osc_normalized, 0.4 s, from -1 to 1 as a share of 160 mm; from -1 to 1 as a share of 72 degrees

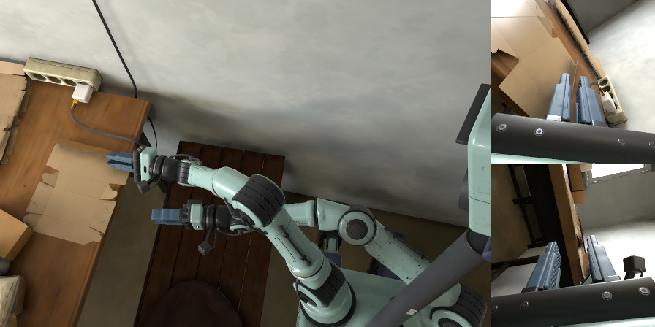R 11 621 0, -19 98 1, 0 -1 100, 38. L 135 782 32, 1 100 -8, 69 5 73, 12. Camera -197 318 1103, 34 9 -93, 21 -98 -2

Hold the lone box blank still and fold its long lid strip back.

[0.041, -0.180, -0.005, 0.000, 0.000, 0.000, 0.20, 0.076, -0.386, 0.157, 0.000, 0.000, 0.000, -0.01]
